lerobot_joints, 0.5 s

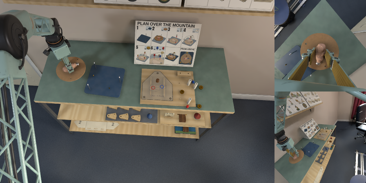R joints -11 55 82 0 43 -117, 923 178 942, 0 0 -100, 79 61 0, 45. Torso joints 224. Base. Camera 219 -289 2021, 46 2 -89, 6 -100 1
{"j1.pos": -11.2, "j2.pos": 54.6, "j3.pos": 82.2, "j4.pos": 0.4, "j5.pos": 43.2, "j6.pos": -116.9, "grip.pos": 26, "t1.pos": 224.3, "forward.pos": 0.0, "left.pos": 0.0, "turn_left.pos": 0.0}

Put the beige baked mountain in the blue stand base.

{"j1.pos": -9.0, "j2.pos": 53.4, "j3.pos": 83.2, "j4.pos": 0.2, "j5.pos": 43.7, "j6.pos": -97.7, "grip.pos": 17, "t1.pos": 224.3, "forward.pos": 0.0, "left.pos": 0.2, "turn_left.pos": 0.0}
